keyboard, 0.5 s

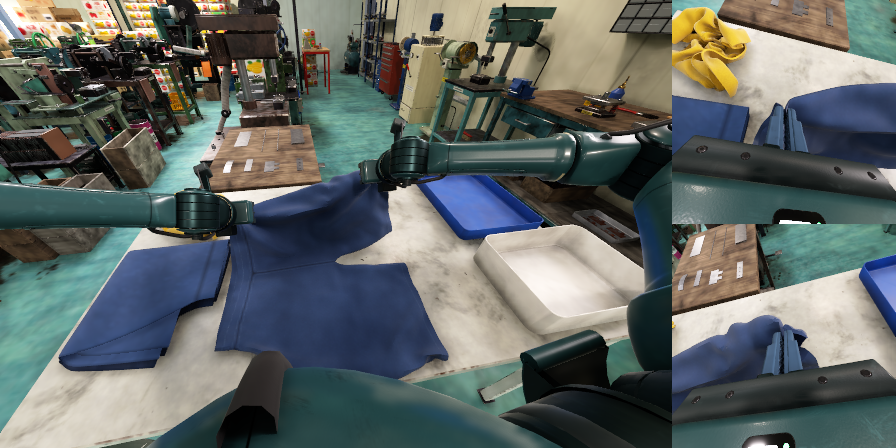R 97 302 518, -13 61 78, 99 0 16, 3. L -240 358 428, -11 66 74, 99 1 14, 4. Base. Head -15 42. Camera 508, 0 67 74, 100 0 0

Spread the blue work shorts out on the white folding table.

R> d4 r11 s25 i2 j1 x1 L> d3 r8 s18 i3 j1 x4
